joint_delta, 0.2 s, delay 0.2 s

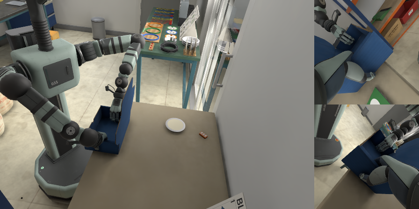R joints 118 11 21 80 -17 -57 -103, 492 -79 850, 0 1 -100, -50 87 0, 5, tips 15 33 103, 18 50 104, 3 51 104, -10 52 101. L joints 112 57 56 133 32 8 -83, 385 119 833, 1 -2 -100, -48 88 -2, 18, tips 13 -23 105, 17 -54 104, 3 -53 104, -10 -50 102. Torso joints 655. Base. Camera 1037 -448 1628, -44 65 -62, 78 61 9

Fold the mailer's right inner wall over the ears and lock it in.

R471492496487498513493495t499506498i500496499m501501500r500500501 L493494495495503502497485t500492498i500502500m500499500r500500500 T499 B500500500
